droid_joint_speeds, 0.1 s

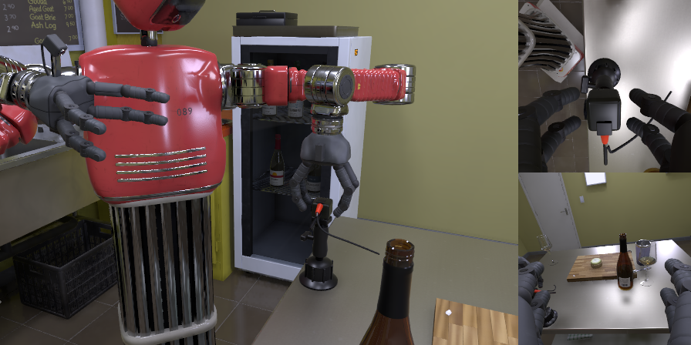R joints 45 44 -19 139 64 -62 116, 465 -93 383, 63 75 -22, 75 -66 -11, 126, tips 18 -74 147, 18 74 147, -18 74 147, -18 -74 147. L joints 94 65 -86 129 95 -94 -71, 373 271 174, 0 0 -100, 71 70 0, 53, tips 19 34 146, 18 -35 147, -18 -36 146, -18 34 146. Torso joints 504. Camera 1078 -145 505, -88 35 -31, 37 93 1

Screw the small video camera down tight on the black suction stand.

[0.00, 0.00, 0.01, 0.01, 0.00, 0.00, 0.00, 0.00, 0.000, 0.000, 0.000, 0.000, 0.000, 0.000, 0.000, 0.000, 0.000, 0.000, 0.000, 0.000, 0.10, -0.01, 0.08, -0.04, 0.15, -0.12, 0.77, 0.57, 0.000, 0.000, 0.000, 0.000, 0.000, 0.000, 0.000, 0.000, 0.000, 0.000, 0.000, 0.000, 0.000]
